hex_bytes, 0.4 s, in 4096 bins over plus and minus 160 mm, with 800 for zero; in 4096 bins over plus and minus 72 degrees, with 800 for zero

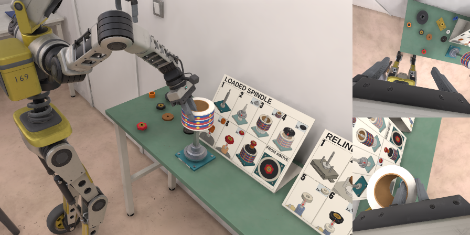R 64 650 921, 45 87 -22, -44 0 -90, 25. L -201 422 1306, 0 100 0, 63 0 -78, 110. Base. Camera 893, 0 58 81, 100 0 0

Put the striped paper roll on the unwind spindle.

77F80E8CB800800800FFF800800800800800800000800800800
